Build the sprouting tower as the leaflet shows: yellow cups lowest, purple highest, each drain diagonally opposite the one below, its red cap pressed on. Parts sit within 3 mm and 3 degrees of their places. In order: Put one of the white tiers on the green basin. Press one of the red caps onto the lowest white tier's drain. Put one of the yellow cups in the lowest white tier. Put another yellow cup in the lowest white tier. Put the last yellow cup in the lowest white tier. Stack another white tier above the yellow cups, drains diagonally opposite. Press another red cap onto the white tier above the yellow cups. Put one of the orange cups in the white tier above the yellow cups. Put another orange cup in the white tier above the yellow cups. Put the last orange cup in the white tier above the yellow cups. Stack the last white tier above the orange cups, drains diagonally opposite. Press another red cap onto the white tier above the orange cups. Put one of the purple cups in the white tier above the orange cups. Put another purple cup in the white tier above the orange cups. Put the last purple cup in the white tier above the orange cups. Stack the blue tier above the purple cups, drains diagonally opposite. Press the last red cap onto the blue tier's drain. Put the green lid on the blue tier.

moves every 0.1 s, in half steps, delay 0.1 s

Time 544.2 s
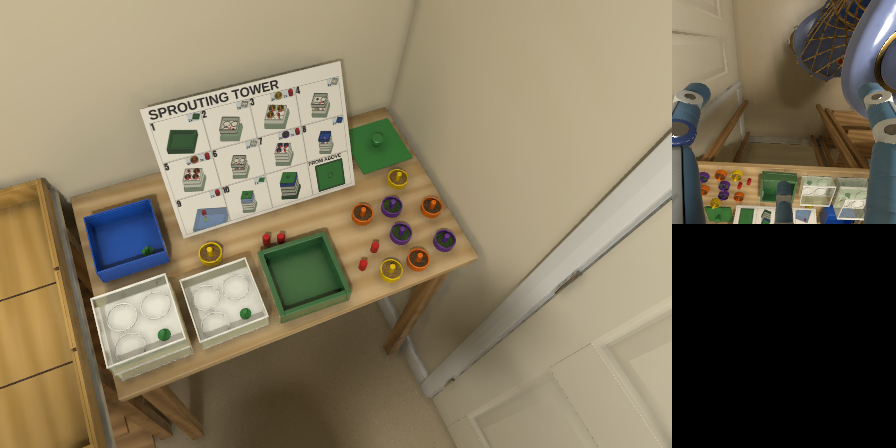C560 R559682246500600500400500503142t500418647i571541647m429541647e500614190

hold
R497500507
R484500529499500498500
R459500566499500496500
R423500606499500496500
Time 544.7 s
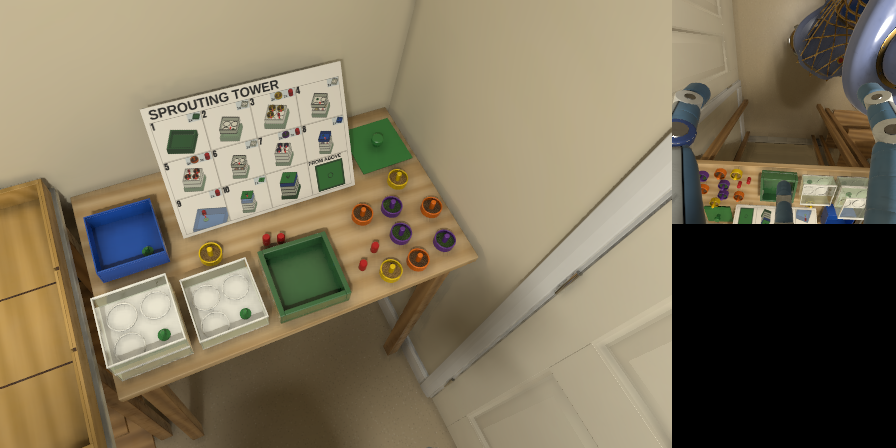C560 R555682253501600500400501503142t500418647i571541647m429541647e501614192

R380502632499500496500
R333508644502500496500
R284514634505500497500
R250520604506500501500
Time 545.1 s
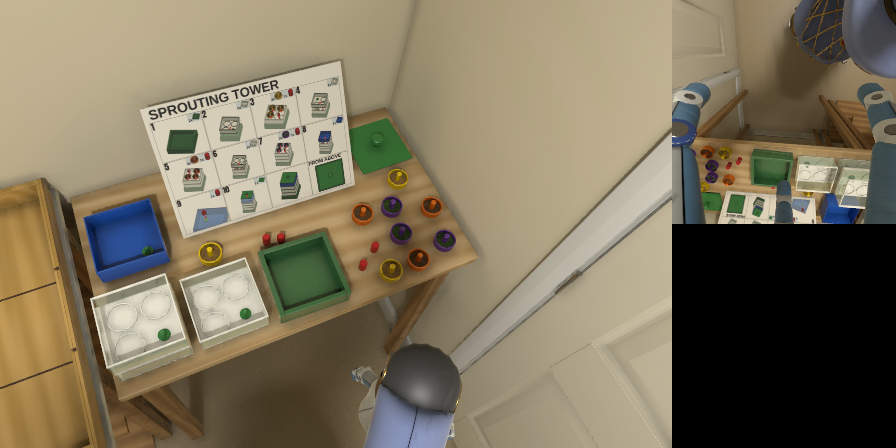C560 R522684282506600499400506503142t500418647i571541647m429541647e501613203

R228524564
R230526518503500508500
R255524481503500510500
R303520458500500510500
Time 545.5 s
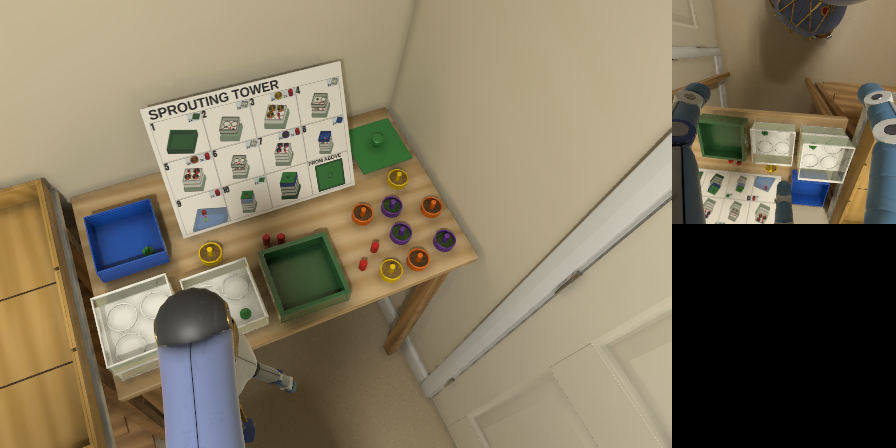C560 R468689289504600501400504504142t500418647i571541647m429541647e495614213

R359514453499500508500
R418508468
R467502484499500506500
R493500497
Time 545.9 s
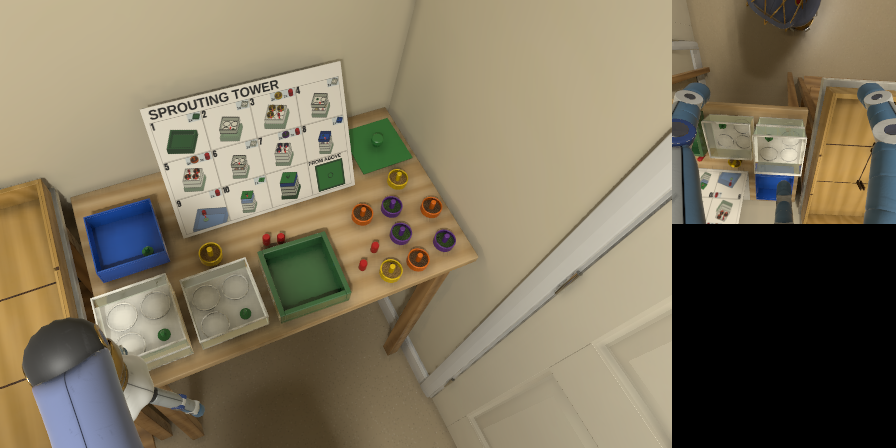C560 R448691282501600500400501504142t500418647i571541647m429541647e492615215

hold
hold
hold
B503497502
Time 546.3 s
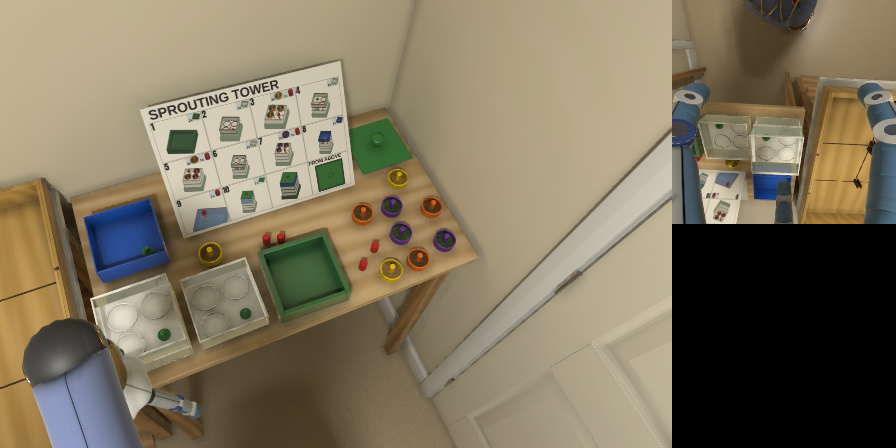C560 R448691282500600500400500504142t500418647i571541647m429541647e492615215

B508493507
B515488512
B521483516
B526478520
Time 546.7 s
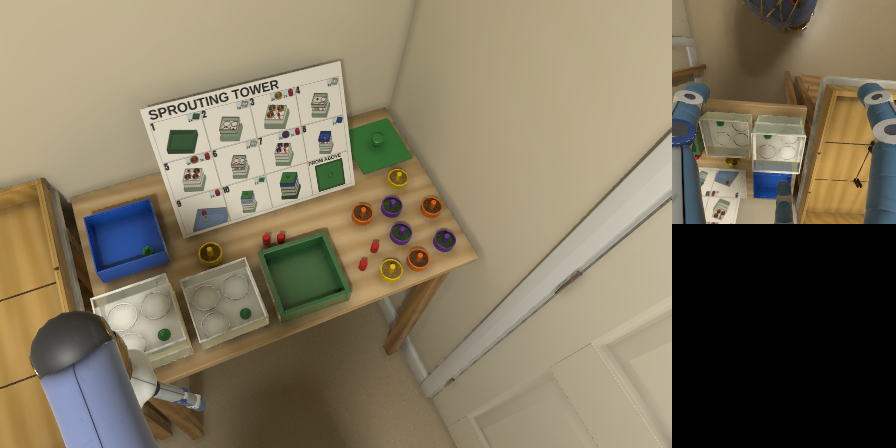C560 R449691285500600500400500501142t500418647i571541647m429541647e495615218

B531474525
B536470529
B541467532
B544464534
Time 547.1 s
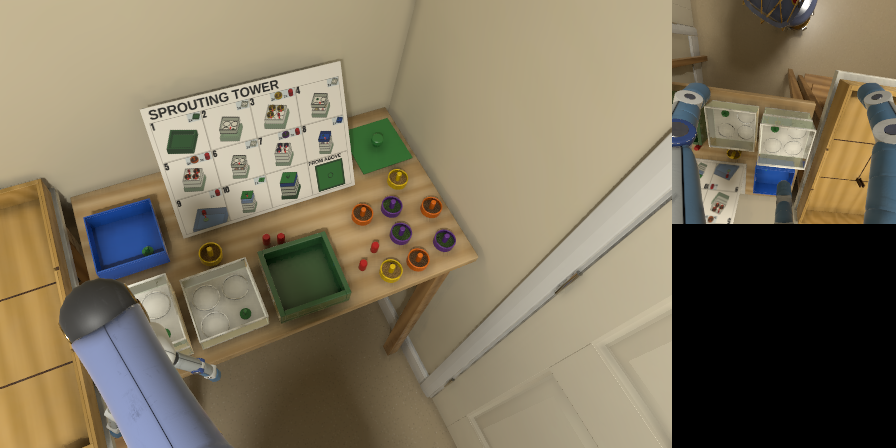C560 R454691294500600500400500494142t500418647i571541647m429541647e503615230

B547462536
B549460538
B550460539
B551459540
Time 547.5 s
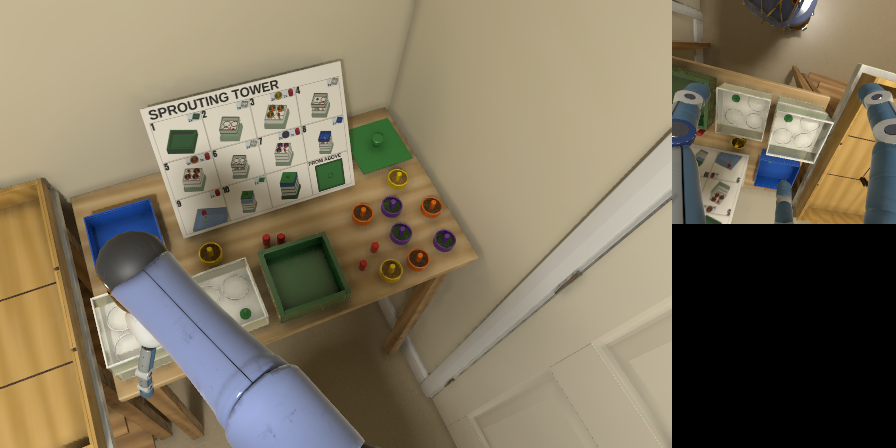C560 R459691310500600500402500482142t500418647i571541647m429541647e518615255

B551459540
B549460538
B547462537
R499500498 B545463535
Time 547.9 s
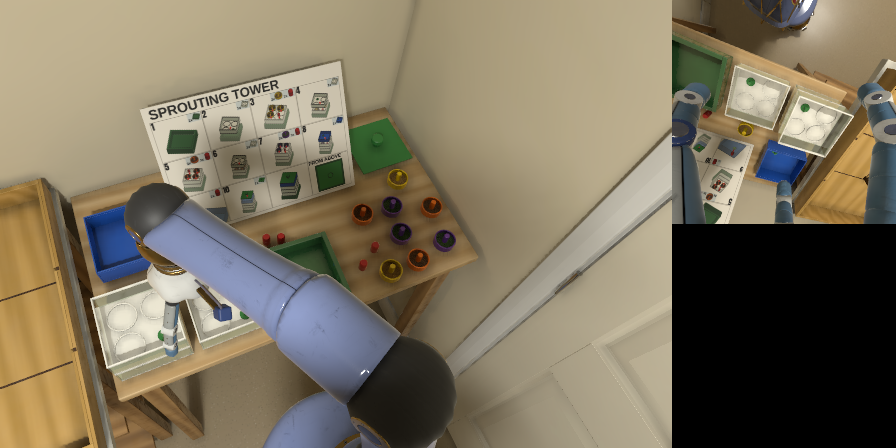C560 R463691324500600500404500472142t500418647i571541647m429541647e525615272

B542466532
B537469529
B532473526
B527477522
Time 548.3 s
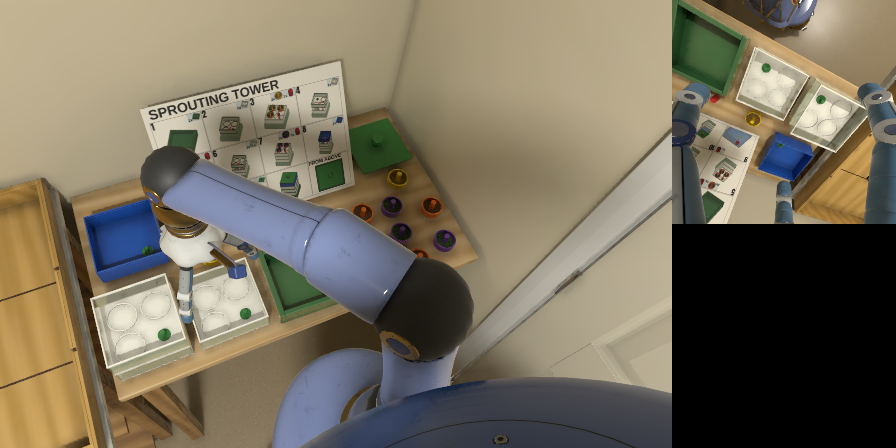C560 R464691338500600500407500462142t500418647i571541647m429541647e533615295

B522482517
B516487512
B509492507
hold
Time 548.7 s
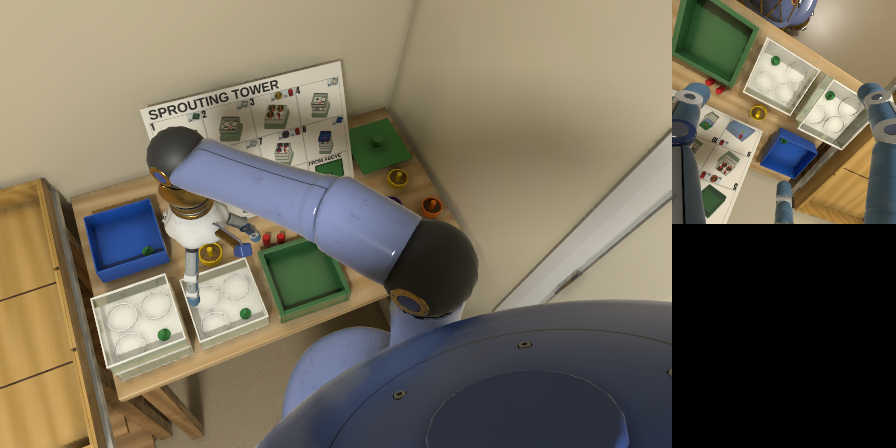C560 R465691343500600500409500459142t500418647i571541647m429541647e534615303

hold
hold
hold
hold
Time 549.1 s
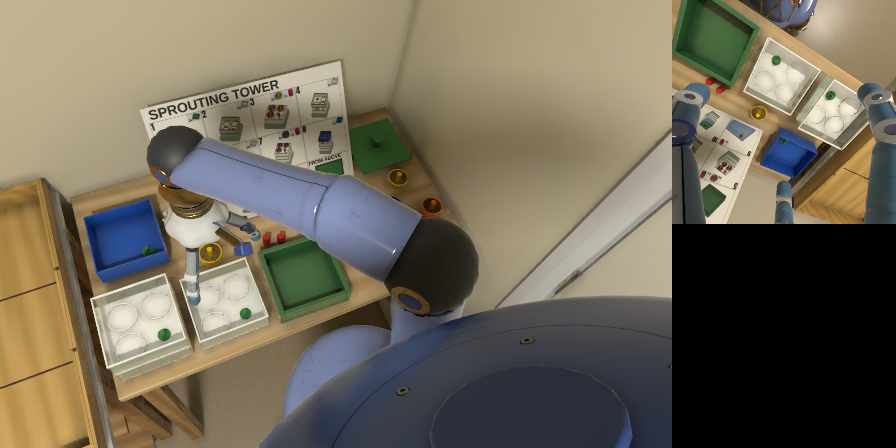C560 R465691343500600500409500459142t500418647i571541647m429541647e535615303

hold
Rt500499500
Rt500494497i506503497m494503497
Rt500484490i514508491m486508491
Rt500478484i521512485m479512485
Rt500478483i520512484m480512484
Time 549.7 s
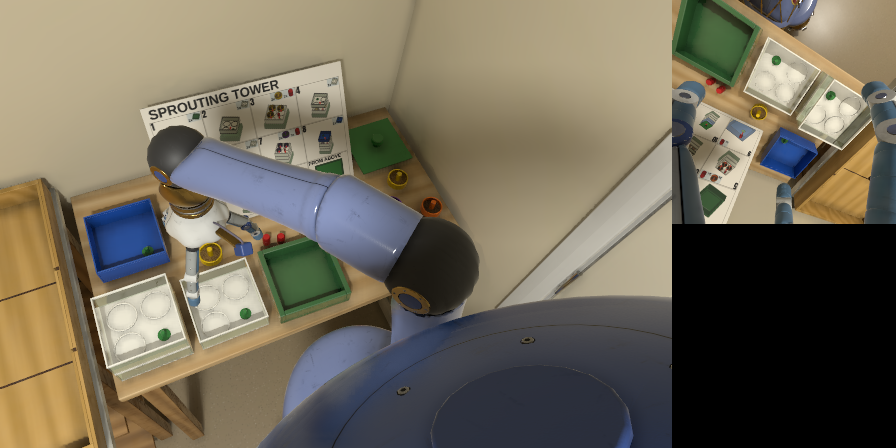C560 R465691343500600500409500459142t500408641i579545642m421545642e535615303

Rt500487489i513508489
Rt500495495
Rm498501498
hold
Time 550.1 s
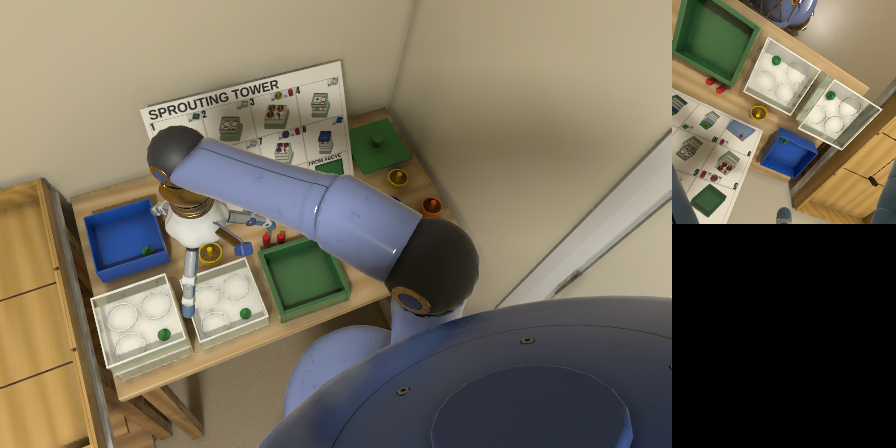C560 R465691343500600500409500459142t500391627i595555629m405555629e535615303

R496502498t500504503i497498502m504498503
R485510493t500505504i495497503m505497503
R469526488t500505505m505497504
R443548479t500505504i495497503m505497503
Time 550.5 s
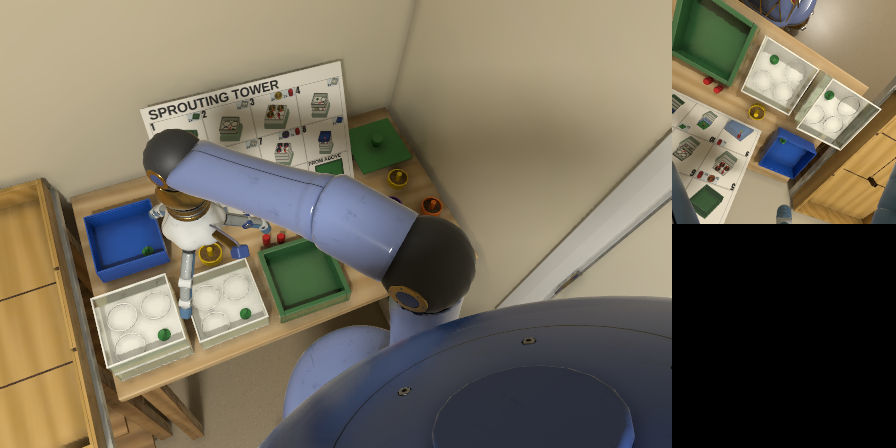C560 R462694342500600500409500459142t500396631i590552633m410552633e532615305

R420566471t500501501i498499502m502499502
R408582465t500508504i489494507m511493507
R406592461t500501500i499499500m501500500
R411594461t500506504i492495505m508495505
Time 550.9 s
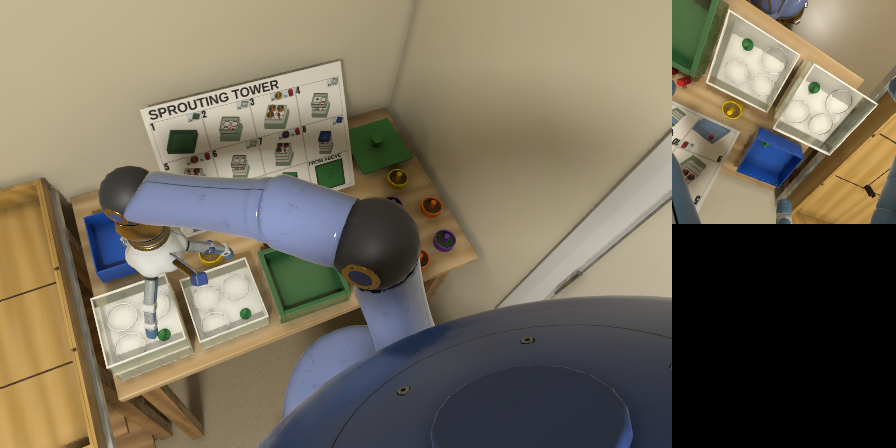C560 R444710335501600500409501459142t500401634i583548637m417548637e517621313

R420590466t500499500i504502497m497502497
R437578474
R457564481
R477544489
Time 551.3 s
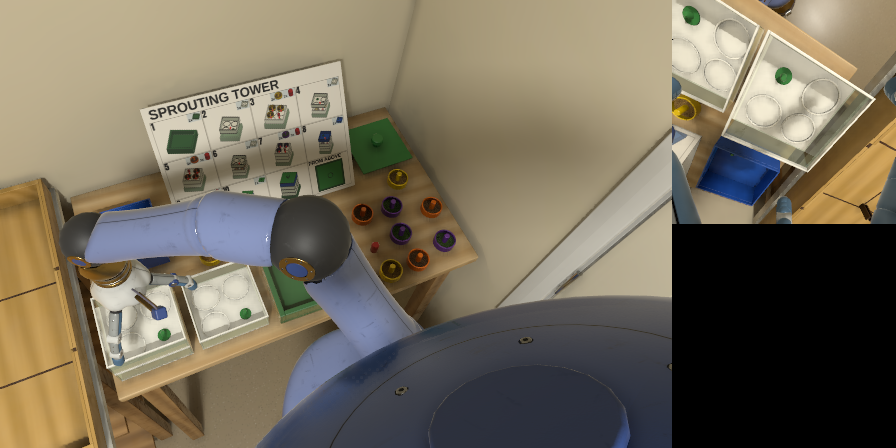C560 R431725330501600500409501459142t500401635i585549635m415549635e505628317

R489526495t500499500
R496512498
hold
hold
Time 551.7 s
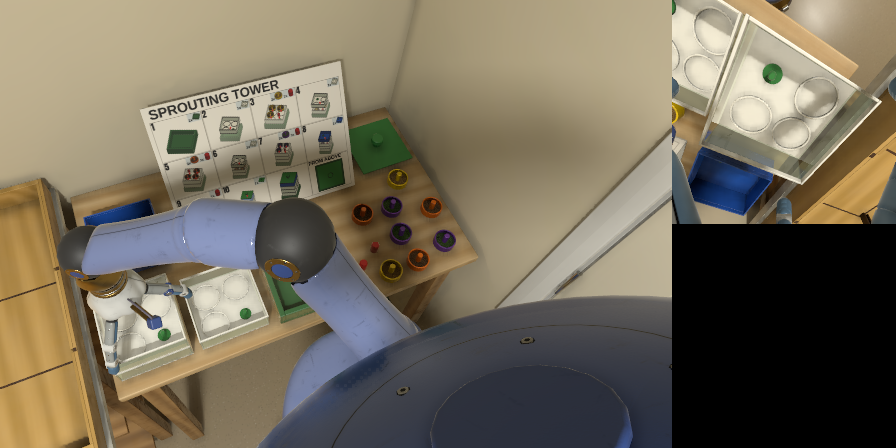C560 R429731329500600500409500459142t500400635i586550635m415549635e500631318

hold
hold
R499510498
R497522495
R497532495
